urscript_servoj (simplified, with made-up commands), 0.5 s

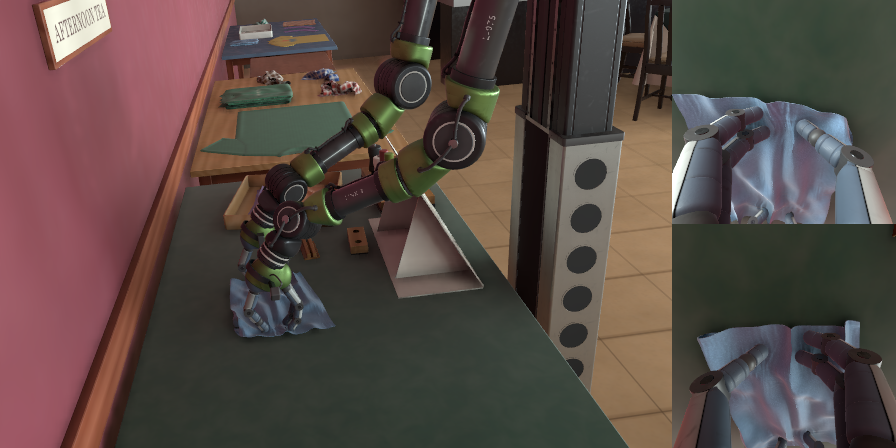R joints -18 10 56 -19 -28 -153, 526 -98 18, -1 0 -100, -100 -7 1, 34, tips 0 -27 146, 12 29 147, -12 19 147. L joints -20 8 58 -29 -32 -135, 510 92 18, -1 0 -100, 100 7 -1, 32, tips 0 23 146, 12 -31 147, -12 -23 147. Torso joints 840. Base. Camera 454 1189 743, -7 -90 -42, -99 11 -7
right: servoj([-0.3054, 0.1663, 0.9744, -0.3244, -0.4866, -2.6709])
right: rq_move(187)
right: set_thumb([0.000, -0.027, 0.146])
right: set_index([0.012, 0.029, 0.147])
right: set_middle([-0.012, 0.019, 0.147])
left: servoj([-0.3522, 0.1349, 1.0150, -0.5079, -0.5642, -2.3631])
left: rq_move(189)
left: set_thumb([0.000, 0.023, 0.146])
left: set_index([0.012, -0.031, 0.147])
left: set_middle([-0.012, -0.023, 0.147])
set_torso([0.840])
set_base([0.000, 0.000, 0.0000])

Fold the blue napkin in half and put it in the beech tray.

right: servoj([-0.3051, 0.1669, 0.9686, -0.3259, -0.4820, -2.6701])
right: rq_move(205)
right: set_thumb([0.000, -0.024, 0.145])
right: set_index([0.012, 0.028, 0.146])
right: set_middle([-0.012, 0.008, 0.146])
left: servoj([-0.3514, 0.1351, 1.0098, -0.5112, -0.5576, -2.3587])
left: rq_move(218)
left: set_thumb([0.000, 0.013, 0.146])
left: set_middle([-0.012, -0.013, 0.147])
set_base([0.000, 0.000, 0.0001])
